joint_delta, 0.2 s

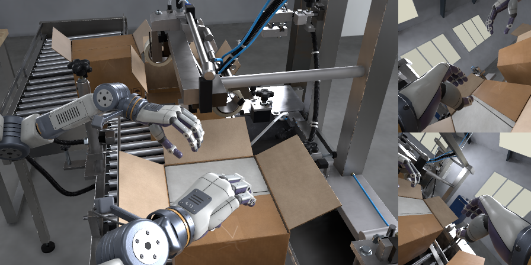R joints 28 72 -33 124 30 -28 46, 568 -251 413, 58 24 -78, 72 30 62, 40, tips 15 19 125, 21 74 125, 4 75 125, -12 75 122, -27 77 109. L joints 29 19 -26 101 59 -45 -23, 612 12 344, 39 -51 -77, -50 58 -64, 40, tips 15 -20 124, 21 -74 125, 4 -74 125, -12 -75 122, -28 -77 109. Torso joints 867. Base. Camera 323 -674 904, 35 75 -57, 90 -43 -1

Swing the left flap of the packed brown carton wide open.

R438597544470509598546499i500500500m500500500r500500500l500500500 L538489448378665525287499t501501500i500499500m500500500r500500500l500500500
